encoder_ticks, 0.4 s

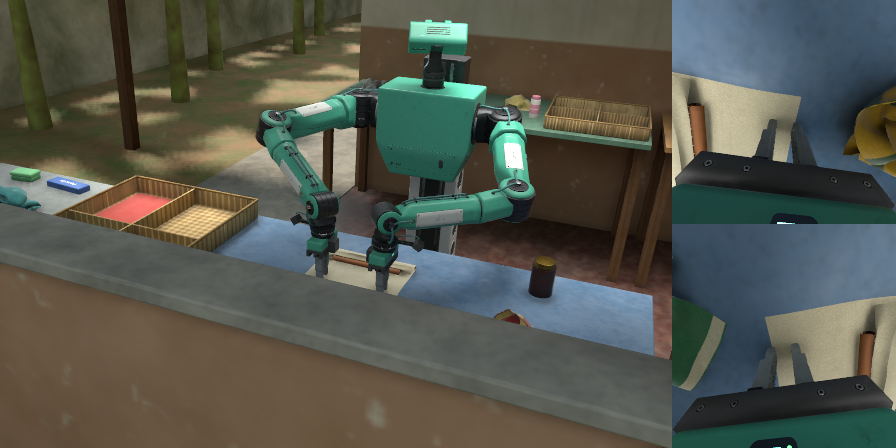R joints 92 22 -110 77 96 -71 -37, 676 -113 13, 0 0 -100, -100 0 0, 21. L joints 75 18 -83 73 76 -88 -36, 681 69 13, 0 0 -100, 100 0 0, 21. Torso joints 556. Base. Camera 2157 550 903, -84 -35 -41, -40 92 2
3090,2301,796,2923,3140,1237,1631,21,2906,2257,1102,2877,2914,1050,1635,21,556,0,0,2048

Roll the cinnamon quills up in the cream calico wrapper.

3088,2302,795,2925,3139,1238,1632,18,2903,2258,1102,2879,2912,1051,1637,18,556,0,0,2048
